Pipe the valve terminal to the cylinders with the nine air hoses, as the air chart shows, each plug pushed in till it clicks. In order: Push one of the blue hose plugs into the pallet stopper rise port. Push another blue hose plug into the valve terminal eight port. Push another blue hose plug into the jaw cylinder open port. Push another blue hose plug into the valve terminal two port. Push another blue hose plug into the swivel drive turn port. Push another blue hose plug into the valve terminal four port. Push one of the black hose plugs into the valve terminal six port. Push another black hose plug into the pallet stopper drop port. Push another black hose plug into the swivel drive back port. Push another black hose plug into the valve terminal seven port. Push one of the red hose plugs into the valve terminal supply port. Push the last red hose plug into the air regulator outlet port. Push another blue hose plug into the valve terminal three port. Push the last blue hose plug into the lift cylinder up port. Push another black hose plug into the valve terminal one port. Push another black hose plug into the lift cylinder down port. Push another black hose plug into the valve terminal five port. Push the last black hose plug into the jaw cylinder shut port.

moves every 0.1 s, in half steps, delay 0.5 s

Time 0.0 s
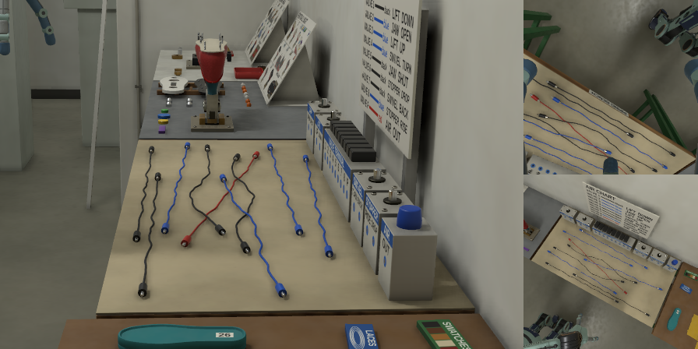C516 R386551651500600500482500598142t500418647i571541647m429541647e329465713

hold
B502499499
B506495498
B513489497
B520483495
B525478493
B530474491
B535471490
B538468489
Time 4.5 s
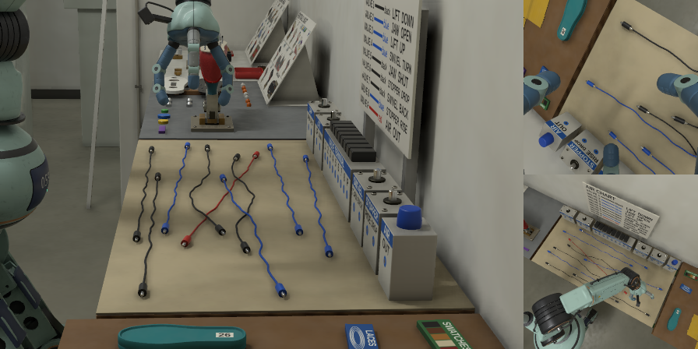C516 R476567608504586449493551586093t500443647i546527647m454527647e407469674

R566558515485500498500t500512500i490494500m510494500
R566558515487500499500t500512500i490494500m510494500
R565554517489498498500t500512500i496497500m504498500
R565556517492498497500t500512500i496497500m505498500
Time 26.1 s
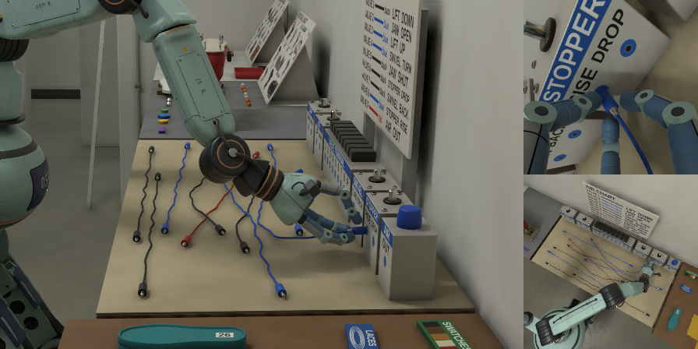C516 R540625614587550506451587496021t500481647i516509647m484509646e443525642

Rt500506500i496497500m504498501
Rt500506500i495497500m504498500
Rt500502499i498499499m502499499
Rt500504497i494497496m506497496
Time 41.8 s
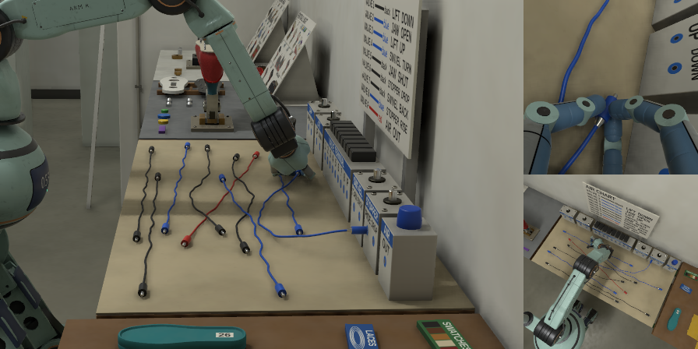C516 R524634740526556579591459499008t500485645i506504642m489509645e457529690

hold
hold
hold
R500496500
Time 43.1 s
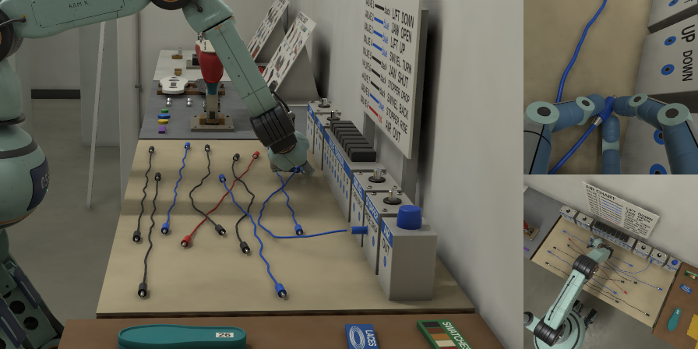C516 R523630739527556579591459499012t500485646i510506644m487508645e456525689

hold
R498496499500504500500
R496492500500508500500
R494486498500512500500
R492480495501518503500
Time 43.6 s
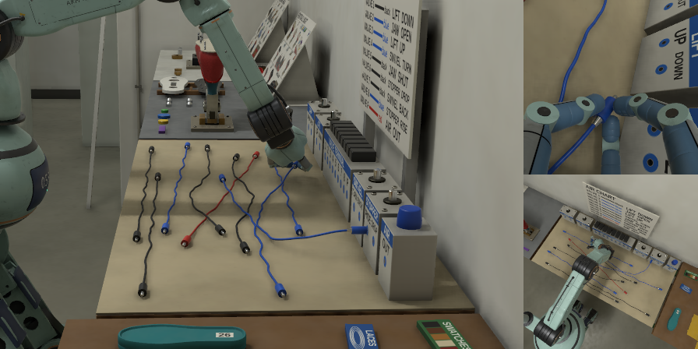C516 R522628738526556579591459499012t500485646i510506644m487507645e455523688

R490476494501524503500
R488474493500528500500
R488472490500528500500
R488472485502528501500
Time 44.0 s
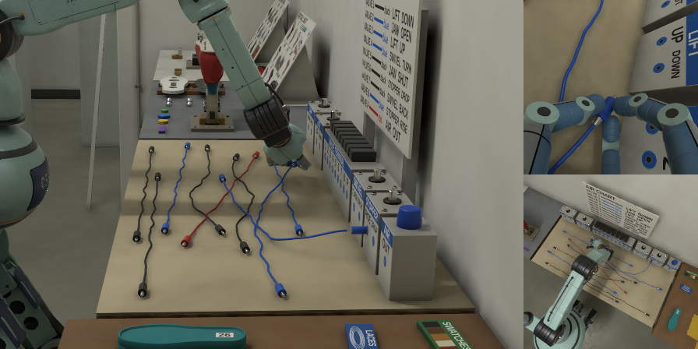C516 R522627737530556578591459495012t500485646i510506644m487507645e455521688

R487476483502530501500
R488480481499530502500
R492484479499530502500
R494488475500530500500
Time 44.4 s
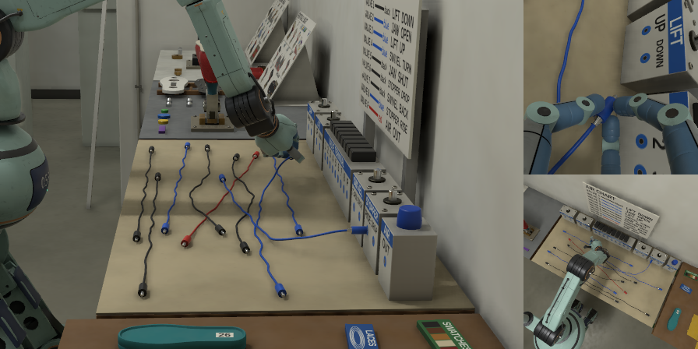C516 R519621735545556570588460476012t500485646i510506644m487507645e450510690

R494492475500528500500
R497496475500528500500
R499498468500530500500t500504498m502498499
R498502461500530500500
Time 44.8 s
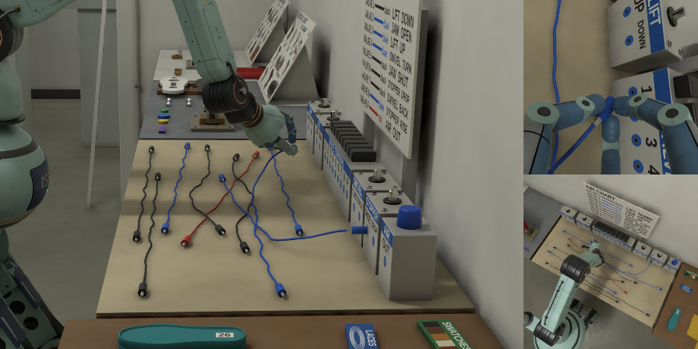C516 R518617731557556560582461458011t500485646i510506644m487507645e446503691

R500502455500530500500
R504500453500530500500i498499499m504496498
R507498448498530499500i500499500m503497499
R507498440498530499500i499499500m504496499
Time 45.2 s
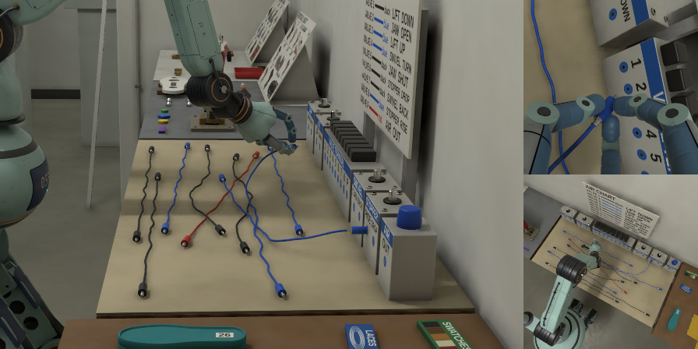C516 R517615725569556546571461441011t500485646i510506644m487507645e443499693

R508500434500528500500t500504498i498499499m505495497
R509502430500526500500t500505498i496498498m507494496
R509502425500520500500t500502499i501500500m503497498
R510502424500512500500t500503499i501501501
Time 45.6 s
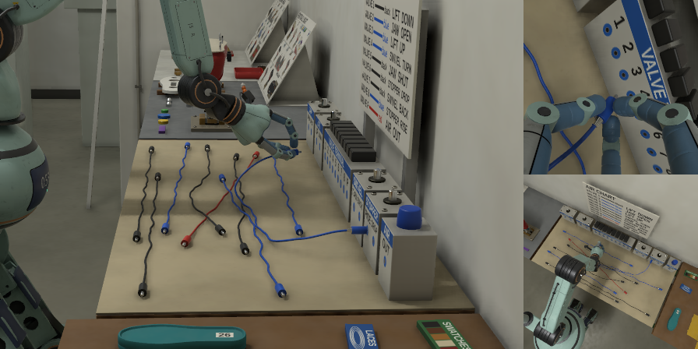C516 R518615712578556527554461425011t500486645i509505644m487508646e442497693

R519508425i503501501m502497499
R526514432t500503499
R532520435
R533524440i500500501m503496498
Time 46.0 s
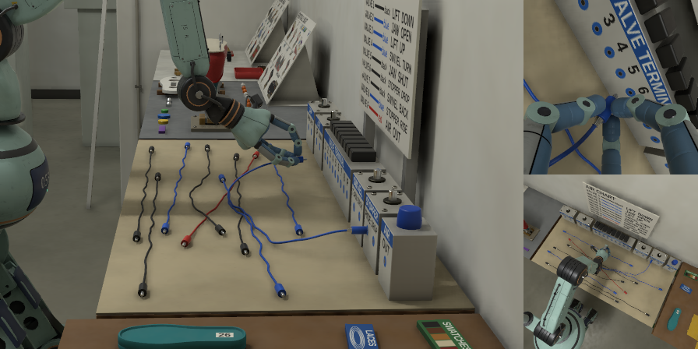C516 R520615697582556513539461417008t500486645i507504643m488508646e442497689

R536524459
R538522477
R530514493498502499500t500503499i498500499m504495498
R519508500i499500499m503496498
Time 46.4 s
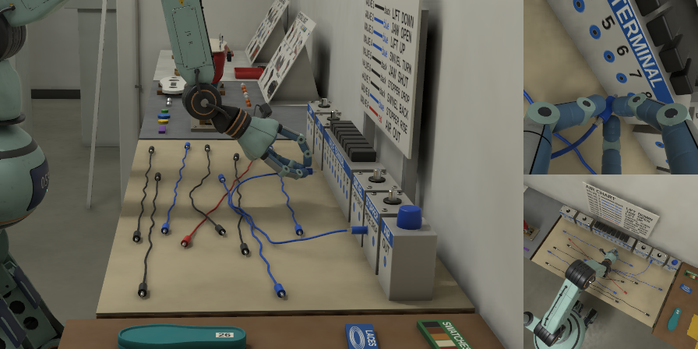C516 R525618681582556511537461416011t500486645i510505644m487508646e445501679

R511502502
hold
hold
hold
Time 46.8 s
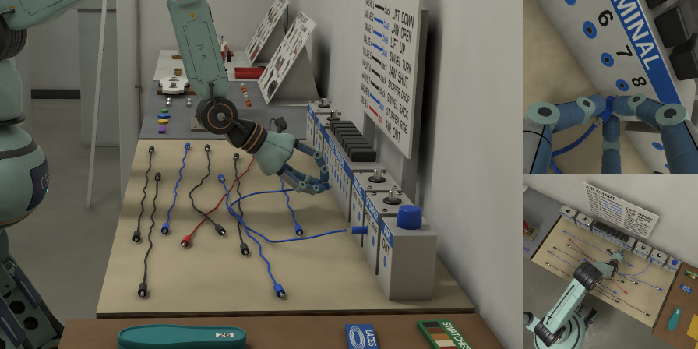C516 R533623675582556510537461416010t500486645i509505645m487508646e448508676

R499500502501500503500
R503500502500502504500
R506500502500504504500
R508500503500504504500
R510500504500502504500
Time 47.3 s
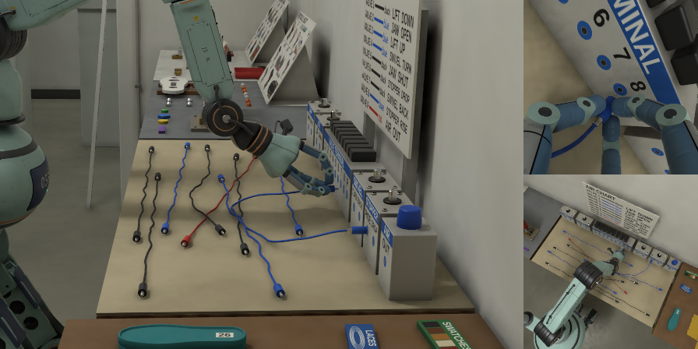C516 R534623675583555510537460416010t500486646i508505644m487508646e448509676

R508498503
R506500502
R507500500
R507500500
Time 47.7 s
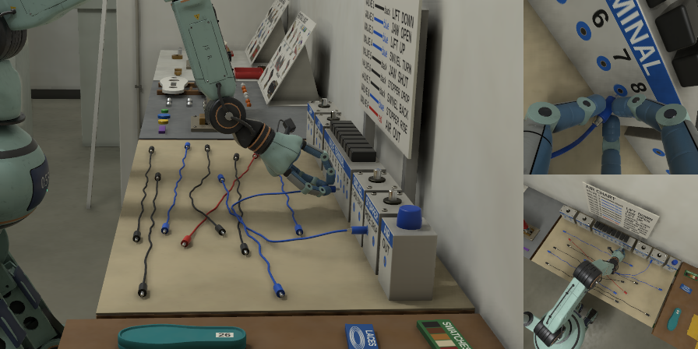C516 R535623675581558508536461415010t500486646i508505644m487508646e448508677

R504498500
R504498500
R504500500m505496498
R504502500m505497498
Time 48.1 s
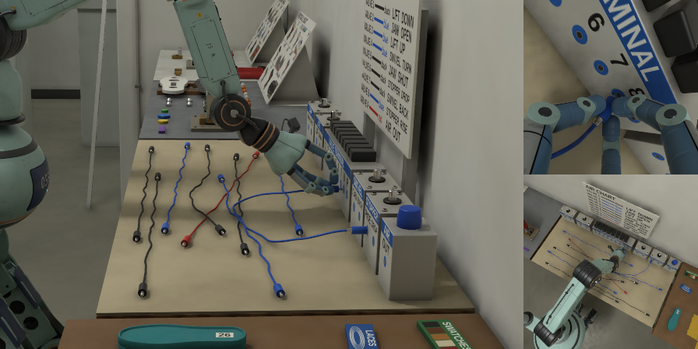C516 R537623676580559508536462415010t500486646i509505644m487508646e448508678

R500500500t500505498i499499499m506496497
R500500500i498499499m507496497
hold
Rm506495497
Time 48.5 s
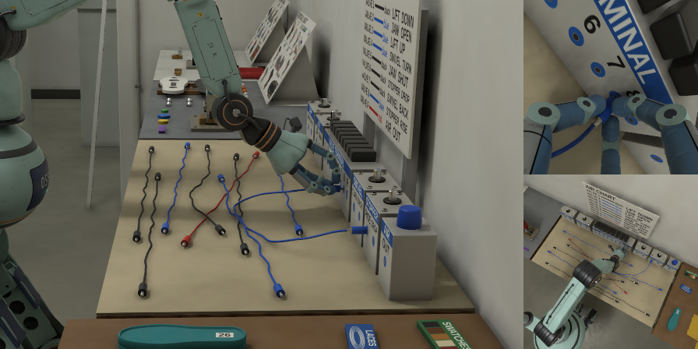C516 R537623676580559508536462415010t500486646i509505644m487507646e448508678

hold
hold
hold
R500502500t500507497i497498498m509493495
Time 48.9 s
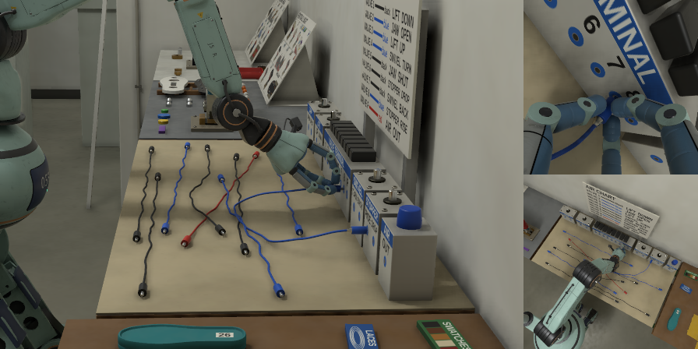C516 R537623676580559508536462415009t500486645i508504643m488508646e448508678

Rt500505497i498499499m507494496
R502502501t500505498m507493496
R504502500
hold
Rt500507497i498499499m509492495
R504502500t500509496i496498498m511491494
R506502502t500510495i495497497m513490492
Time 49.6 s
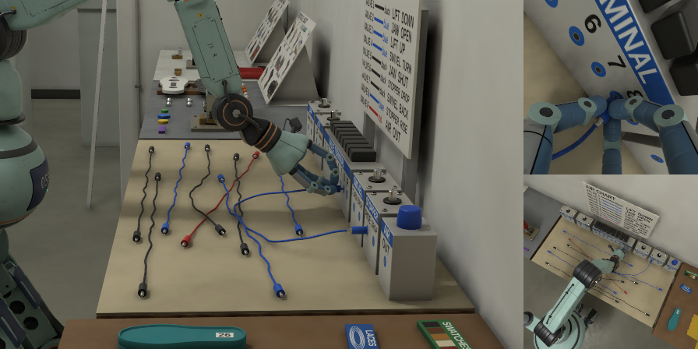C516 R537623676580559508536462415006t500487645i505503642m488509646e449508678

Rt500512494i494496496m514489491
Rt500513493i492495495m516488489
Rt500514493i491495494m517488489
Ri492495495m516487489
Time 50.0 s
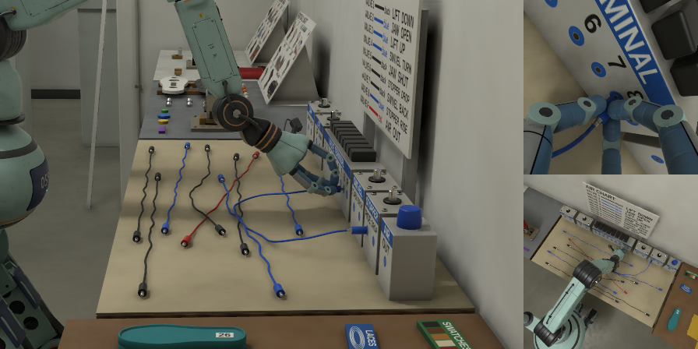C516 R537623676580559508536462415006t500486645i505503642m488508646e449509678

Rm516487489
Rm517488489
R504502500
R506502502
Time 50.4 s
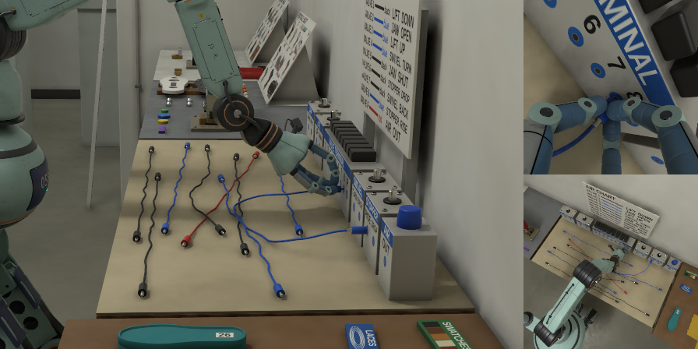C516 R538623676580559508536462415002t500488645i503502640m490508645e449509678

R508502503
R509500501
R509500501
R509500501
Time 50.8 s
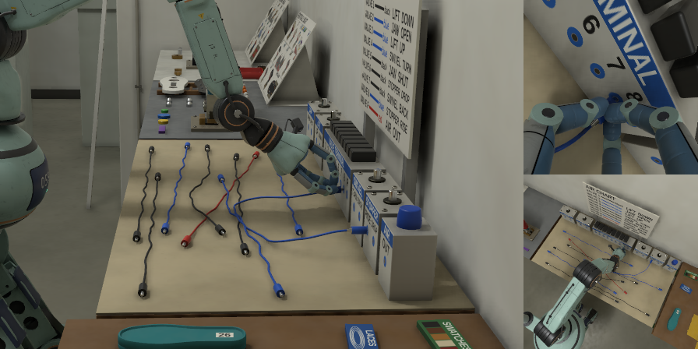C516 R538623676580559508536462415000t500490644i501501640m490508645e449509678

hold
hold
hold
R505498503
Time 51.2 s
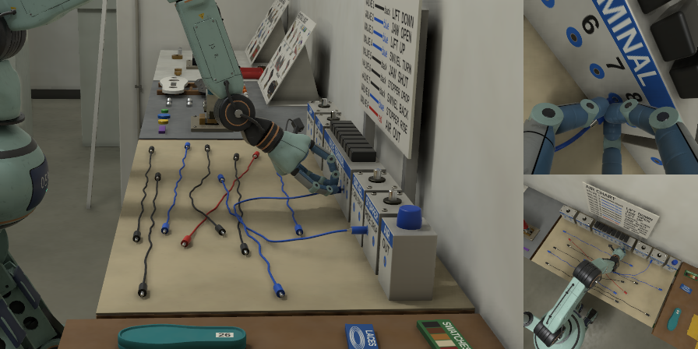C516 R538623676580559508536462415000t500490644i501501640m490507645e449509678

hold
R507496504
hold
R508498503
hold
R505500503
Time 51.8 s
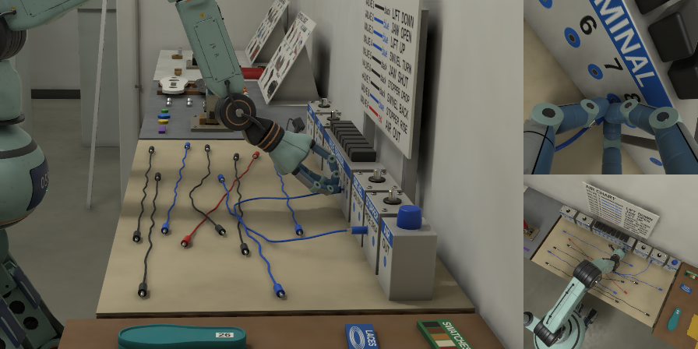C516 R539623676580559508536462415000t500490644i501501640m490507645e449509678

R505500503
Rt500496502i508505505m497499501
Rt500502500i501501502m504495498
R500500500t500508496i494497497m511491492
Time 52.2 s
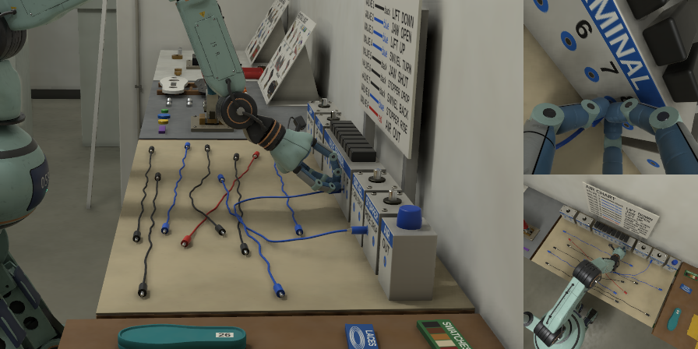C516 R539622676580559508536462415000t500491644i501501640m492507645e449509678

Rt500513493i487493492m516488489
Rt500512493i487493491
hold
Rt500511494
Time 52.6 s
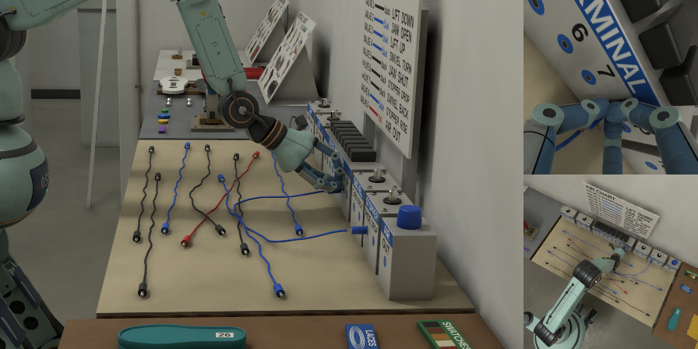C516 R540622676580559508536462415000t500490644i502501641m493507645e449509678

Rt500499503i504504505m497500503
Rt500501500i500502501m502498499
Rt500508496i492497496m509493494
Rt500514492i484493490m515489489
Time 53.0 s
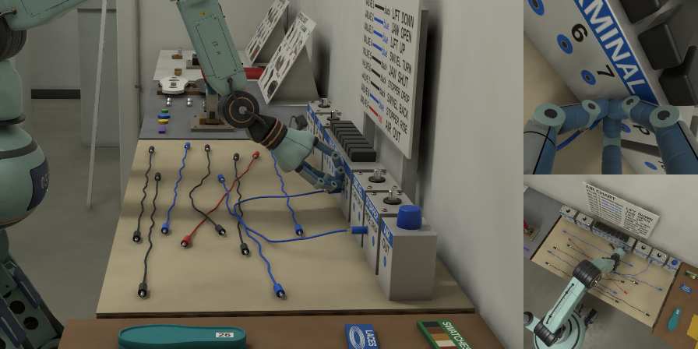C516 R540622676580559508536462415000t500491644i504501642m495504644e449509678

Rt500512494i486494492m514490491
R496500500t500507496i490496495m509493494
R488500500t500499499i500502499m500499499
R486504500500500493500t500489501i510508502m489505502
R488508500500502486500t500489501i511508502m488506502
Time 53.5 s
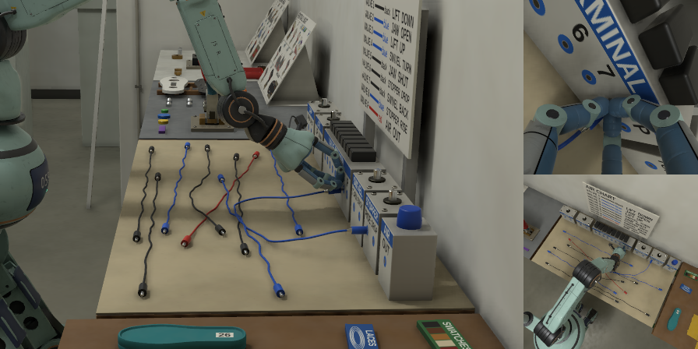C516 R540622676580559508536462415000t500492645i506502644m495504644e449508678

R492514497501502479500
R497520498500502474500t500496501m492503502
R499520497499502471500m497501501
R501516498499502471500m499500500
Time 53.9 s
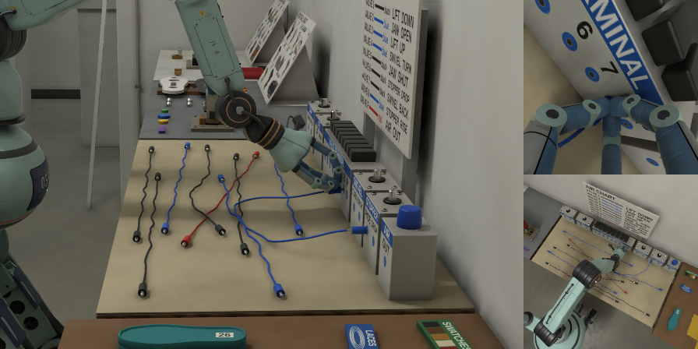C516 R538622676582557508536461415002t500489645i508503644m494505644e449508678

R501510498499500478500
R500506500500500486500
hold
hold
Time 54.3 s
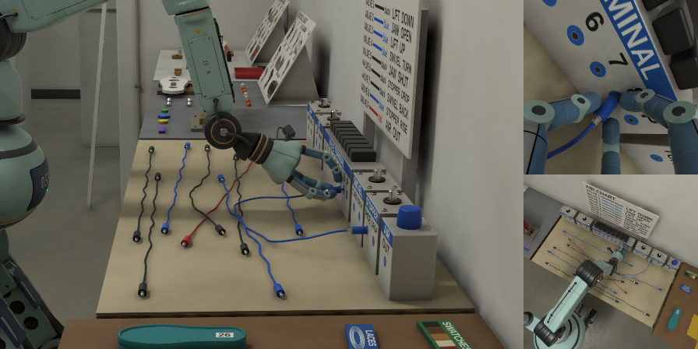C516 R537625676590542506527455415023t500480647i517509646m483510647e452517677

R500500500501500498500
hold
hold
R496500502t500501500
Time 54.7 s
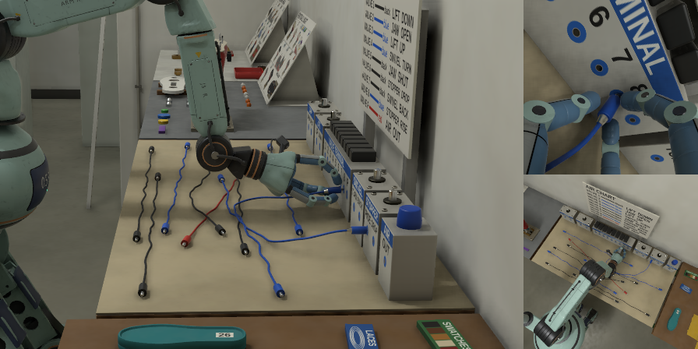C516 R537626675595532506521452415024t500480647i517510646m483510647e454523677

R493500503t500505498i495498498m506497498
Rt500505500i497498500m504498500
Rt500505500m504498500
Rt500503501i498499501m503499501
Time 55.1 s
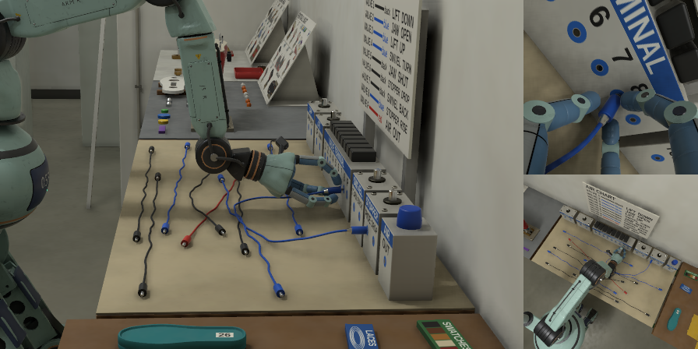C516 R537626675595531506521453414024t500480647i517510646m483510647e455523677

Rt500504500i497498500m504498500
Rt500505500i496498500m504498500
Rt500502499i498499499m502498499
Rt500510494i488493493m512492492
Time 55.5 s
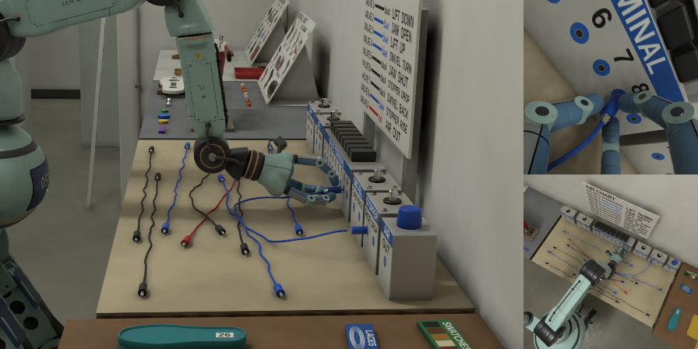C516 R537626676595531506521453414015t500485646i514508646m486508646e455523677

Rt500517490i479488486m522487485
Rt500519489i477487484m523486483
Rt500520488i476486482m525485481
Ri475486482
hold
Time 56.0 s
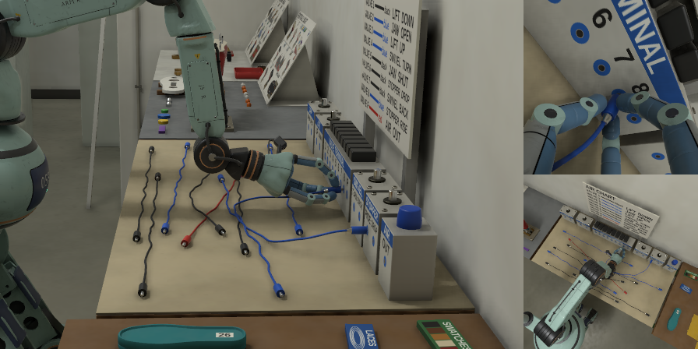C516 R537626676595531506521452414011t500487647i513507646m489507647e455523677

R498502499499500502500
R498500499499496509500
R499496497499492513500
R499496497499492516500
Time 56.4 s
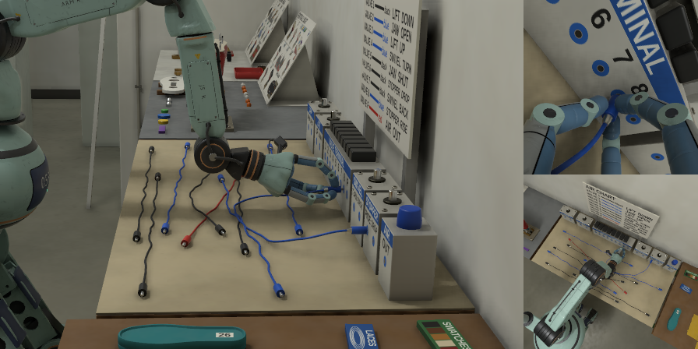C516 R537626676595530506521452414008t500489646i512506645m490507646e455523677

R499496497499492516500
R501498498500494512500
R503500499
R504500500
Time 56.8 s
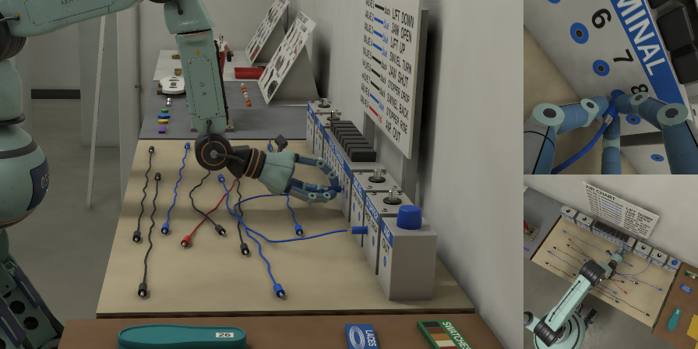C516 R537626675593535508525453416008t500489646i512506646m490507646e454521676

hold
R507502500
hold
R507502500
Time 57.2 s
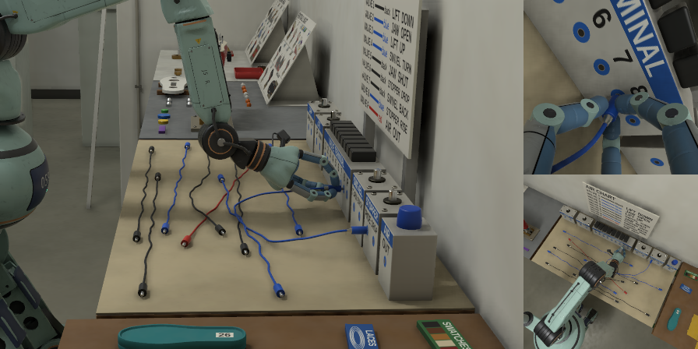C516 R537625675590542512532455417008t500489646i512507645m490507646e452517675

R509504501
R512504500
hold
R512504500
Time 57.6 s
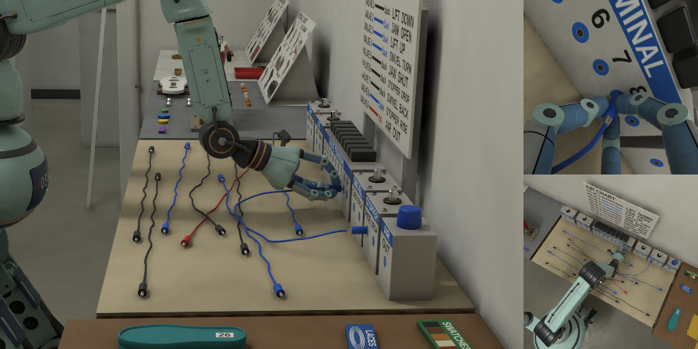C516 R537625675590542512532455417008t500489646i511506645m490506646e452517674

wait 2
R511504502498502499500
R511506502499504490500
R510508504501508479500
R510508504502510475500
R510506504500508477500
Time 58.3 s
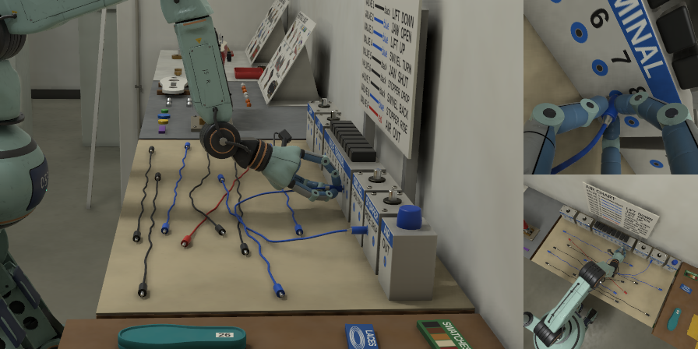C516 R537625675590542512532455417008t500489646i511506645m490506646e452517674

R511504502500506486500
hold
R512500500
R514500500501500498500i475488482m525485480
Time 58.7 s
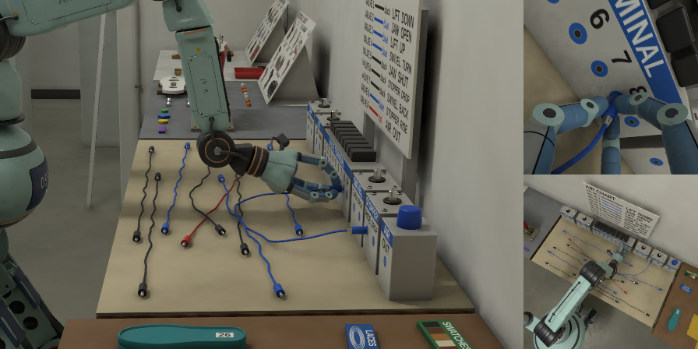C516 R537626675595531508523452415008t500489646i511506645m490506646e455523676

hold
R516500501
hold
R516500501
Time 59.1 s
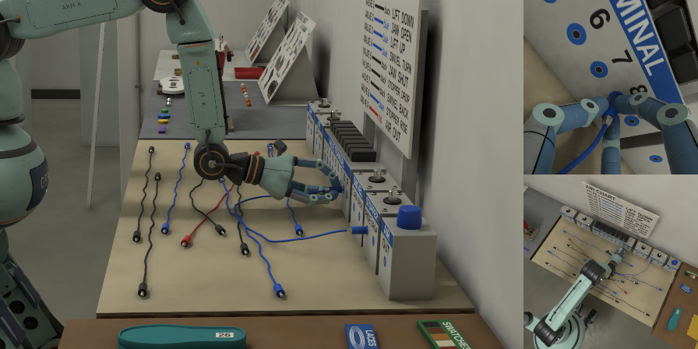C516 R538626676597525505518451415008t500489645i511506645m490506646e456527677

hold
hold
hold
hold
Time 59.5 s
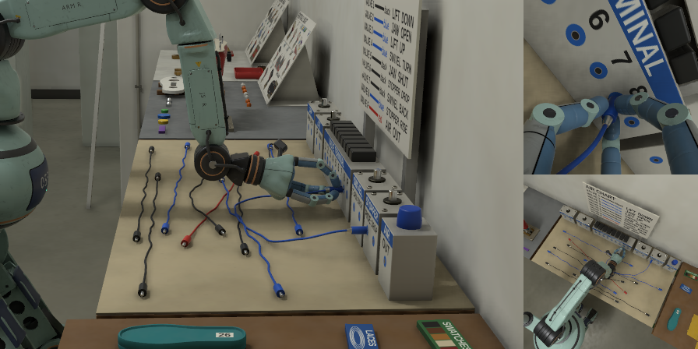C516 R538626676597525506517451415008t500489645i511506645m490506645e456527677

R510500499
R507498500
R504498500
R503498499
hold
R501500498
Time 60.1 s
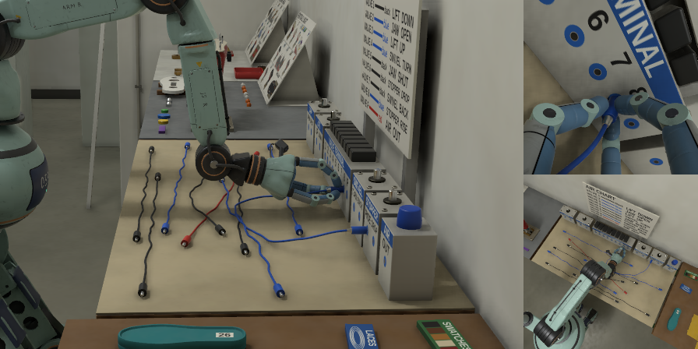C516 R538626676597525506517451415008t500489645i511506645m490506645e456527677

hold
hold
hold
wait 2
R500500500
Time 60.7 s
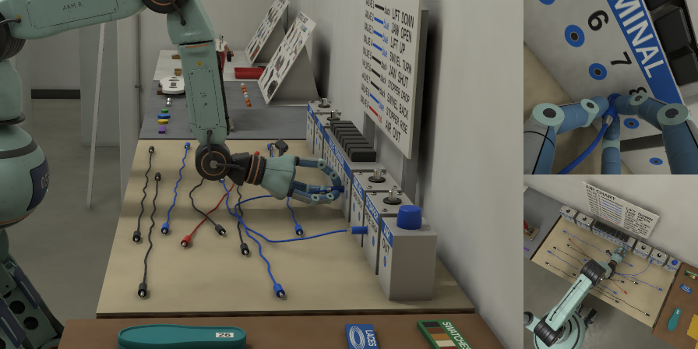C516 R538626676597524506517451415008t500489645i511506645m490506645e456527677

R497500501
R496500500
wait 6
R497500498t500510495i487493493m514492492
Rt500499500i499500500m501500500
R488500497t500498500i502501500m498501500
R476498497t500496500i503502500m497502500
R461486502500498500500t500497499i503502499m497502499
R451472510499494502500
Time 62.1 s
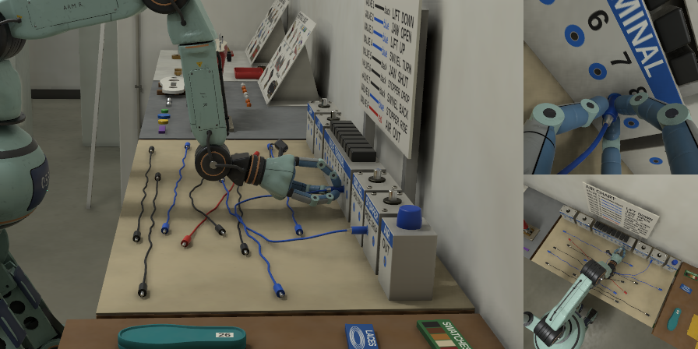C516 R538626676597524506517451415008t500489645i511506645m490507645e456527677

R455454523496482502500t500497500i502501500m497501500
R464438534495470504500t500497501i501501501m497501501
R472438544494466506500t500497501i501501501
R481448549494464506500i501501501
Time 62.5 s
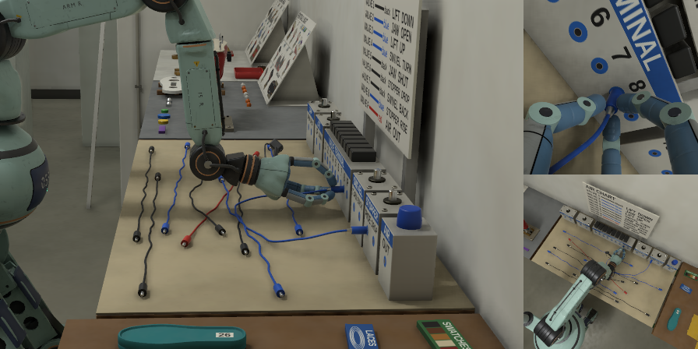C516 R533625675597524506518451415015t500485646i514508646m487508646e455524676

R486468560494462506500
R486486567493462507500m499500500
R486494574493464507500i501500500
R487496581494464506500
